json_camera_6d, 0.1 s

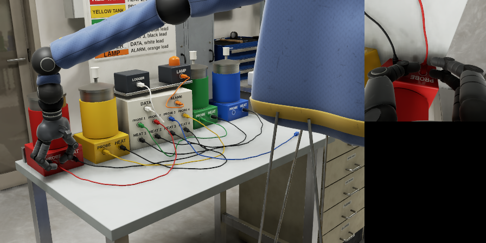R -421 145 1427, -4 90 43, -68 29 -67, 19, tips 0 -22 159, 15 20 160, -15 20 160. Base. Camera 575, -3 -96 -28
{"arm": {"position": [-0.421, 0.145, 1.427], "rotation": [0.730, 0.322, -0.602, -0.682, 0.288, -0.672], "gripper": 0.019, "thumb": [0.000, -0.022, 0.159], "index": [0.015, 0.020, 0.160], "middle": [-0.015, 0.020, 0.160]}, "base": [0.000, 0.000, 0.000]}

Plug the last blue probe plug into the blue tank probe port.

{"arm": {"position": [-0.420, 0.139, 1.422], "rotation": [0.730, 0.322, -0.602, -0.682, 0.288, -0.672], "gripper": 0.020, "thumb": [0.000, -0.022, 0.159], "index": [0.015, 0.020, 0.160], "middle": [-0.015, 0.020, 0.160]}, "base": [0.000, 0.000, 0.000]}
